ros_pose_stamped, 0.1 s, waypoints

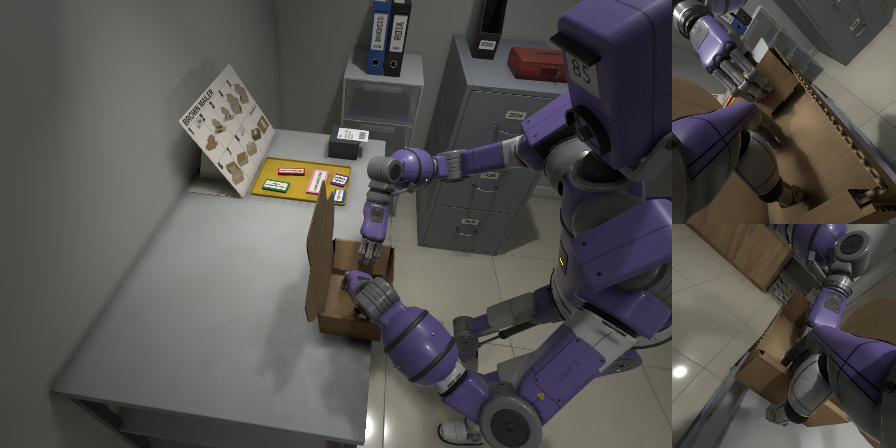R 471 -63 55, 11 2 -99, 2 100 2, 57, tips 15 12 124, 21 85 125, 4 83 125, -12 82 122. L 506 85 18, 29 -2 -96, -2 100 -3, 63, tips 13 -7 124, 21 -85 125, 4 -85 125, -12 -86 121. Base. Camera 519 595 805, 6 -70 -71, -99 -12 4
right_pose: {position: {x: 0.4709, y: -0.0628, z: 0.0549}, orientation: {x: 0.009, y: 0.998, z: 0.012, w: 0.054}}
right_gripper: {position: 0.0566}
right_thumb: {thumb_x: 0.0150, thumb_y: 0.0122, thumb_z: 0.1243}
right_index: {index_x: 0.0206, index_y: 0.0846, index_z: 0.1252}
right_middle: {middle_x: 0.0041, middle_y: 0.0830, middle_z: 0.1250}
right_ring: {ring_x: -0.0125, ring_y: 0.0818, ring_z: 0.1219}
left_pose: {position: {x: 0.5064, y: 0.0853, z: 0.0175}, orientation: {x: -0.014, y: 0.989, z: -0.012, w: 0.146}}
left_gripper: {position: 0.0633}
left_thumb: {thumb_x: 0.0134, thumb_y: -0.0068, thumb_z: 0.1237}
left_index: {index_x: 0.0206, index_y: -0.0855, index_z: 0.1247}
left_middle: {middle_x: 0.0038, middle_y: -0.0845, middle_z: 0.1253}
left_ring: {ring_x: -0.0125, ring_y: -0.0859, ring_z: 0.1215}
base: {forward: 0.0000, left: 0.0000, turn_left: 0.000}

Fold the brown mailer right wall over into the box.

right_pose: {position: {x: 0.4730, y: -0.0651, z: 0.0509}, orientation: {x: 0.009, y: 0.998, z: 0.000, w: 0.055}}
right_gripper: {position: 0.0546}
right_thumb: {thumb_x: 0.0152, thumb_y: 0.0118, thumb_z: 0.1241}
right_index: {index_x: 0.0206, index_y: 0.0815, index_z: 0.1253}
right_middle: {middle_x: 0.0041, middle_y: 0.0808, middle_z: 0.1259}
right_ring: {ring_x: -0.0125, ring_y: 0.0820, ring_z: 0.1219}
left_pose: {position: {x: 0.5068, y: 0.0867, z: 0.0041}, orientation: {x: -0.012, y: 0.990, z: -0.015, w: 0.141}}
left_gripper: {position: 0.0605}
left_thumb: {thumb_x: 0.0154, thumb_y: -0.0102, thumb_z: 0.1242}
left_index: {index_x: 0.0209, index_y: -0.0830, index_z: 0.1255}
left_middle: {middle_x: 0.0038, middle_y: -0.0838, middle_z: 0.1253}
left_ring: {ring_x: -0.0125, ring_y: -0.0860, ring_z: 0.1215}
base: {forward: -0.0001, left: 0.0002, turn_left: 0.000}
